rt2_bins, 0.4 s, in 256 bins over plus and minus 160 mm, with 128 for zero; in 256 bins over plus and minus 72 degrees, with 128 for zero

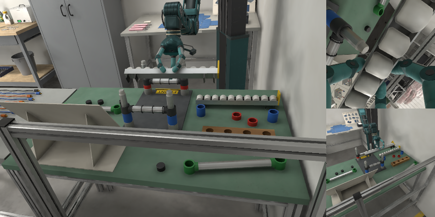R 353 533 263, 32 78 -54, 18 51 84, 37, tips 0 -35 153, 20 12 150, -19 11 151. Base. Camera 482 1404 664, -8 -84 -54, -98 17 -11

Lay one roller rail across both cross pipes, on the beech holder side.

0 158 106 122 91 106 175 217 128 128 128 128 128 128 128 128 128 128 128 128
